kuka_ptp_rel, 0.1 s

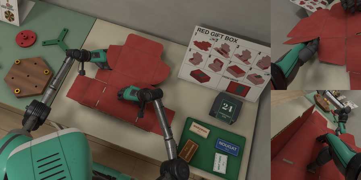R joints 55 32 -43 93 78 -77 -47, 521 -62 15, 3 3 -100, 7 100 3, 96, tips 15 -13 122, 21 106 124, 5 107 125, -13 107 122, -28 104 102. L joints 57 16 -19 55 64 -63 -61, 694 144 -23, 19 -17 -97, -52 82 -24, 42, tips 66 -91 71, 27 -143 97, 4 -154 102, -17 -145 97, -38 -123 85. Torso joints 180. Base. Camera 91 -219 1226, 38 12 -92, 34 -94 2

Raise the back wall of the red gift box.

R: PTP_REL {A1 0.36, A2 0.71, A3 0.59, A4 2.26, A5 -0.53, A6 -0.44, A7 3.30}
R: GRIP(95.7)
L: PTP_REL {A1 -0.41, A2 0.22, A3 0.02, A4 0.89, A5 -0.06, A6 -0.09, A7 0.38}
L: GRIP(41.3)
L: SET_thumb({thumb_x -1.9, thumb_y -1.0, thumb_z -0.9})
